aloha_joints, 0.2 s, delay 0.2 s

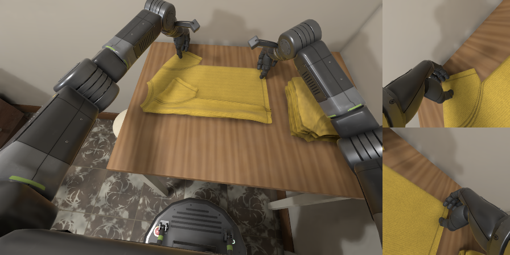R joints 65 26 -45 79 33 -77 33, 669 -191 16, 0 0 -100, 100 0 0, 32, tips 15 23 124, 21 71 125, 4 70 125, -12 70 122, -28 73 109. L joints 82 11 -58 40 51 -58 10, 753 123 16, 0 0 -100, -97 25 0, 32, tips 15 -24 124, 21 -70 125, 4 -71 125, -12 -71 122, -27 -73 109. Torso joints 191. Base. Camera 142 8 476, 48 7 -87, 12 -99 -2
[1.430, 0.185, -1.008, 0.693, 0.895, -1.011, 0.173, 0.33, 0.015, -0.024, 0.124, 0.021, -0.070, 0.125, 0.004, -0.071, 0.125, -0.012, -0.071, 0.122, -0.027, -0.073, 0.109, 1.138, 0.459, -0.780, 1.371, 0.578, -1.343, 0.576, 0.33, 0.015, 0.023, 0.124, 0.021, 0.071, 0.125, 0.004, 0.070, 0.125, -0.012, 0.070, 0.122, -0.028, 0.073, 0.109, 0.191, 0.000, 0.000, 0.000]

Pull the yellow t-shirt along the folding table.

[1.427, 0.177, -1.007, 0.673, 0.896, -1.000, 0.163, 0.34, 0.015, -0.023, 0.124, 0.021, -0.071, 0.125, 0.004, -0.071, 0.125, -0.012, -0.069, 0.122, -0.027, -0.071, 0.109, 1.131, 0.456, -0.782, 1.358, 0.575, -1.329, 0.573, 0.33, 0.015, 0.024, 0.124, 0.021, 0.071, 0.125, 0.004, 0.070, 0.125, -0.012, 0.068, 0.122, -0.028, 0.071, 0.109, 0.191, 0.000, 0.000, 0.000]
